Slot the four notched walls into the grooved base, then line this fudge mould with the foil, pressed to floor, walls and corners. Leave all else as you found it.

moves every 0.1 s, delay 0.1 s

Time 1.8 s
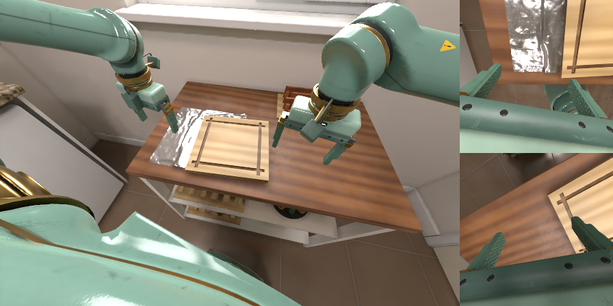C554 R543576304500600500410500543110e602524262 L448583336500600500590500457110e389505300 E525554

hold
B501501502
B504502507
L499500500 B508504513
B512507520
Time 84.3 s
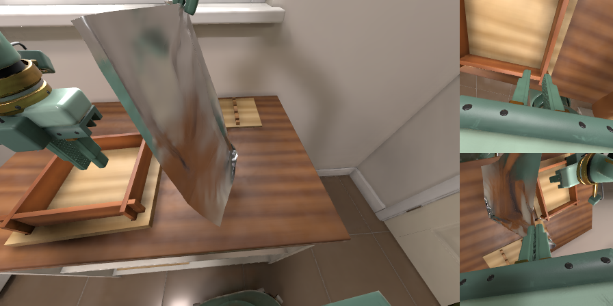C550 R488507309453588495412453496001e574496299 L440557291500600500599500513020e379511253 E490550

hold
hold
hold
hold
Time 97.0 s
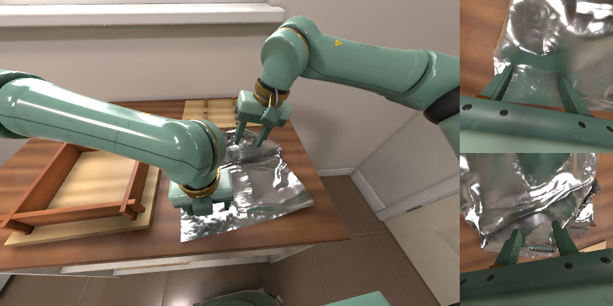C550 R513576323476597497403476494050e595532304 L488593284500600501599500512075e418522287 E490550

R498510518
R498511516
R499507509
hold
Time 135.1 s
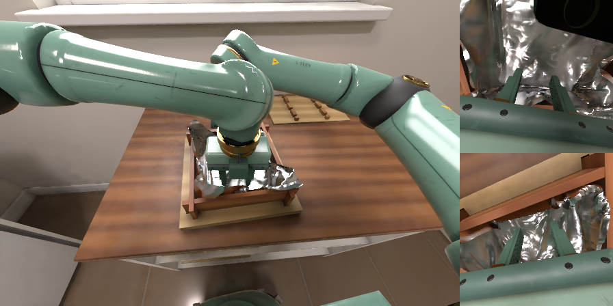C550 R504582324500600500600500496045e574540311 L504582296500600500600500496045e433516289 E490550

R508500496499519500500e505509499 L491500503500519500500
R508499497500518500500 L492500502500519500500
R508499497500518499500 L493500502501518500500
R508500496500519499500 L493499502501518500500
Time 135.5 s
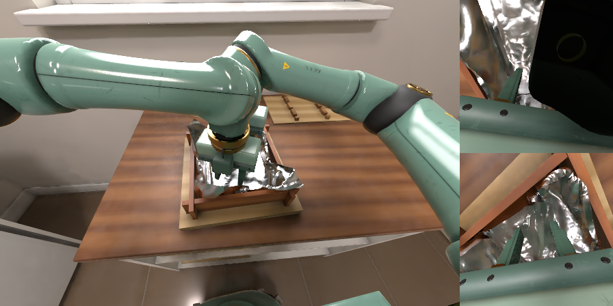C550 R508582322499600500595501469045e578543310 L500582298501600500595499468045e428520289 E490550

R507500496500518500500 L492500503500518500500
R507499495500518500500e508501498 L492500504500519501500
R507499494500519500500e508499498 L493500504500519501500
R507499494500519500500 L493500505500518500500
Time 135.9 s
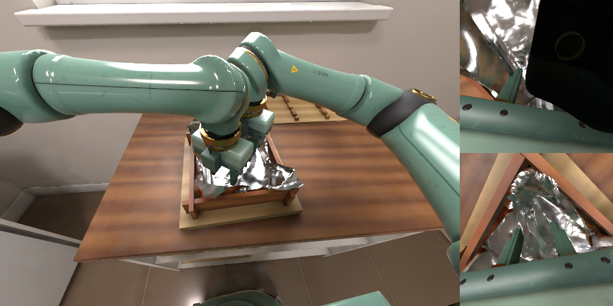C550 R511582321500600500582500443045e581544309 L497582299500600500582500443045e425524289 E490550

R507500494499518500540 L494500505500518500540
R506500494499518500540e507500498 L495500506500518500540
R504500493500518500540e505498499 L495500506500518500540
R503500492500518500526 L496500506501519500532
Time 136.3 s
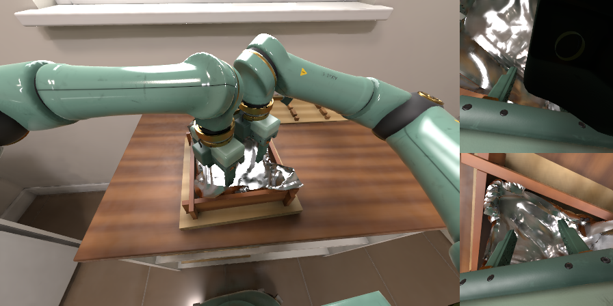C550 R514582319500600499563500422083e584545308 L494582302501600500563500422077e423528289 E490550

R503500492500518500500 L497500507501519500500
R504500492500519500500e504498499 L497500508500518500500e500512501
R504500492500519499500 L496499508500518500500e500512501
R503500494500518500500 L496500508500518500500e500511500
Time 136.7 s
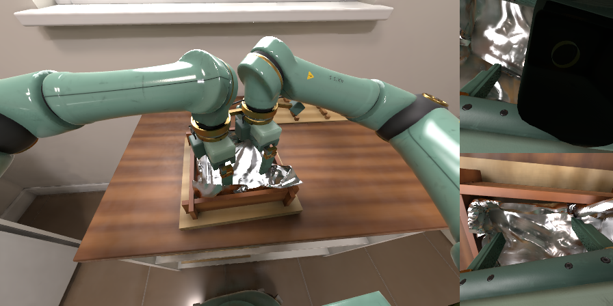C550 R515582315499600500539500408109e585545308 L493582305501600500539500408109e422532290 E490550

R502501496500517500500 L496501510501517500500e500510500
R503501503500512500500e503498499 L496501513501512500500e501508500
R504501510499507500500 L494500514500507501500e500505500
R506500512 L492500512
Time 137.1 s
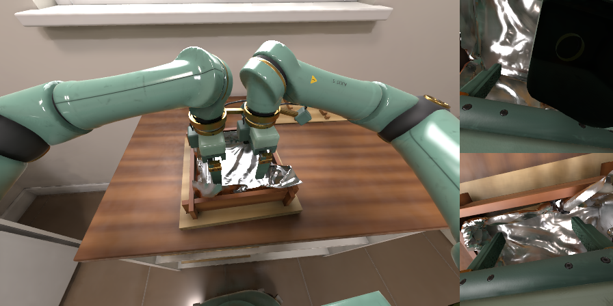C550 R516583315500600500516500401109e586546307 L491583310501600500515500401109e422537290 E490550

R508501511 L489500508
R511502507 L487501504
R512503503 L487503500
R511506501 L489506499
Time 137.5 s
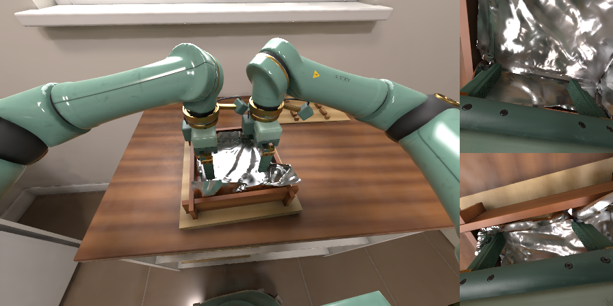C550 R519583319500600499513499401109e590545306 L487583314500600500513500401109e419538289 E490550

R508509501 L492509499
R507511501 L493511499
R506510501 L495510498
R499502496501500500500 L502502496501500500500
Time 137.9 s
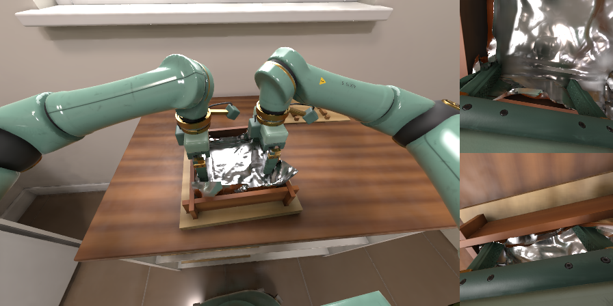C550 R524587320499600499513499401109e593547305 L482587314500600500513500401109e416541288 E490550

R492494491 L510495494
R488491487498500499500 L516491491498500500500
R487492484494500499500 L517492488494500499500
R489496482490500499500 L516496485490500498500
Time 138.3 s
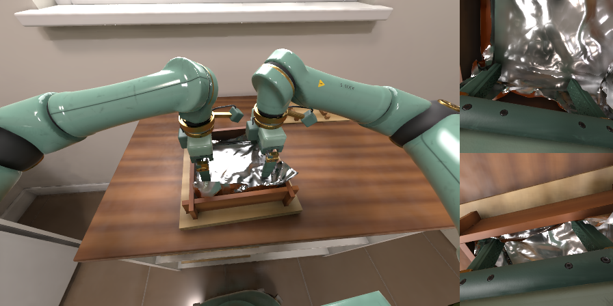C550 R521586317500600499513499401109e591547306 L486586311500600500513500401109e418540289 E490550

R492498481489500498500 L514499483488500498500
R499500482492500499500 L506499482492500499500
R506500484 L498498483
R511500490 L492498487
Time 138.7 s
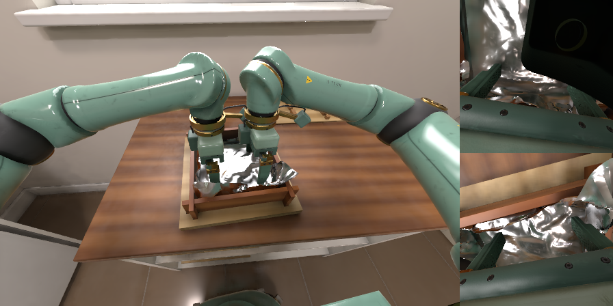C550 R518585309502599485513485402109e587548307 L491585305502599486513485402109e421538290 E490550

R513500496 L488500493e487504496
R513503499503500500500 L487503496503500501500
R511506499507500500500 L489506497507500501500
R510507499510500501500 L491507497510500501500
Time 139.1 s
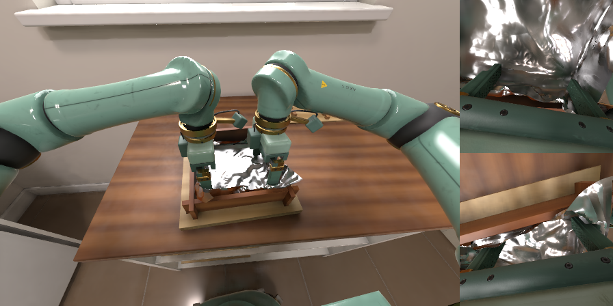C550 R523586307501599487513487402109e592549305 L486585301502599487513487402109e416539288 E490550

R508507500510500502500 L492508498510500501500
R505505500506500501500 L495505498
L497502499502501501500
hold
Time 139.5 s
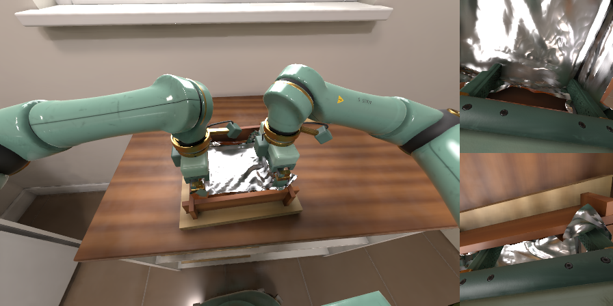C550 R526588307499600499513499401109e597550302 L484588300502600500514499401109e412541287 E490550

L499501499
hold
hold
R496497502 L503497503
R491492505 L507493508499501501500
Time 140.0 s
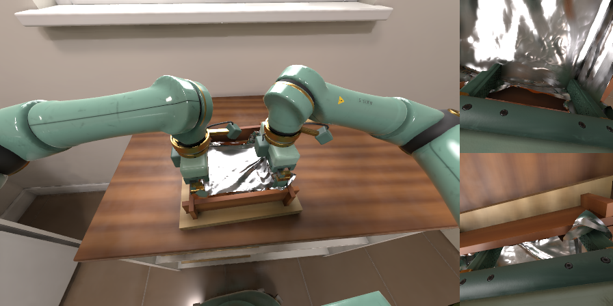C550 R526588307499600499513499401109e597550302 L483588300501600500513500401109e412541287 E490550

R489489506 L509490509
R490486506499500500500 L508487508
R493478507 L505478508
R497469507 L502469508
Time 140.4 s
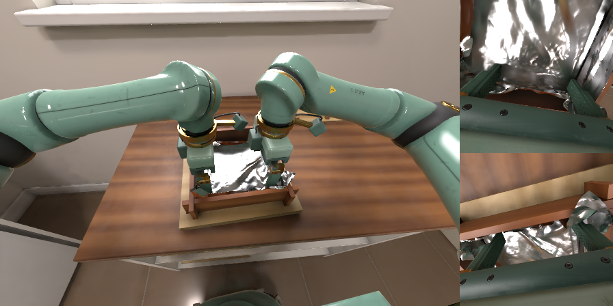C550 R522584309500600499513499401109e592547305 L487584304500600499513499401109e416537288 E490550

R501462506501500500500 L499461507501500500500e502474499
R503457506502500500500 L496456505e501472497
R505455505 L493454502
R507457503 L492455500
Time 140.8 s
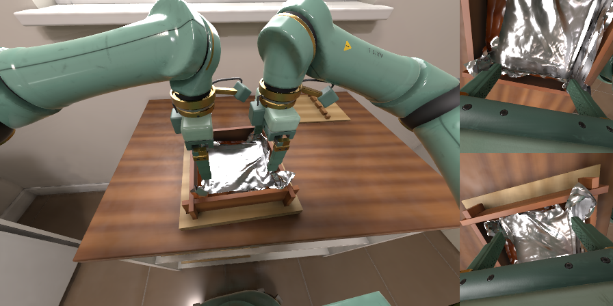C550 R522568312500600499513499401109e591536306 L486568307501600500512500401109e418526288 E490550

R508464501 L493463499
R506473500 L494472500
R503485500 L496485500
R501495500
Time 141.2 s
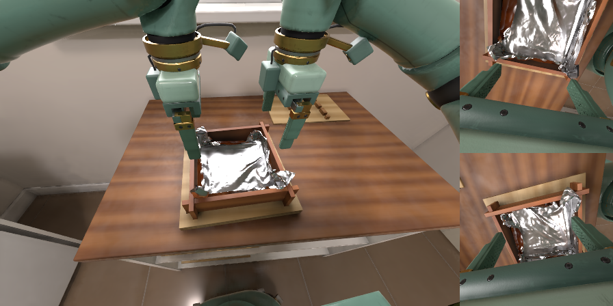C550 R525554314499600500513500401109e592525305 L483554307501600500512500401109e416514284 E490550

hold
hold
R495514495500500500460 L505514497501500500460
R489530491500500500460 L510530495501500500460
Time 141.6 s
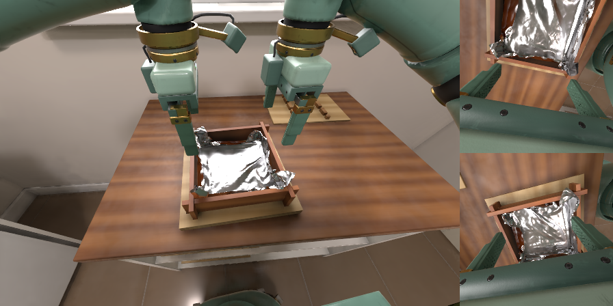C550 R525552314500600500513500401109e592524304 L483551307501600500512500401109e416513284 E490550

R486539490500500500460 L514541495500500500460
R485541490500500500468 L516544494500499500474e510534511
R487540490 L515542493
R491537491 L511537494
